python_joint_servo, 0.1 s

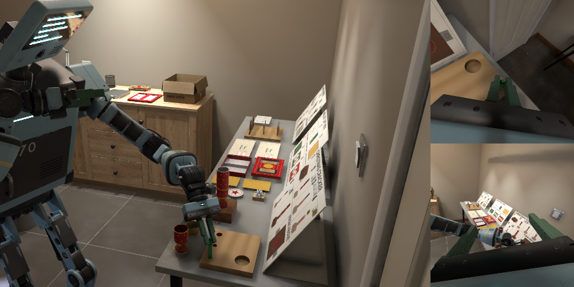R joints 79 20 -30 135 -117 65 -3, 384 22 1292, 34 94 -7, 86 -28 43, 110. L joints 65 24 -44 74 -132 51 -5, 686 156 868, 61 -39 -69, -55 -84 0, 12. Torso joints 460. Camera 1175 -595 1561, -49 78 -39, 84 54 2
right.servo_j([1.371, 0.343, -0.517, 2.362, -2.049, 1.136, -0.059])
right.gripper.move(0.110)
left.servo_j([1.135, 0.426, -0.760, 1.292, -2.304, 0.882, -0.081])
left.gripper.move(0.012)
torso.move(0.460)

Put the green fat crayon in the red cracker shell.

left.servo_j([1.137, 0.430, -0.758, 1.303, -2.305, 0.891, -0.074])
left.gripper.move(0.008)
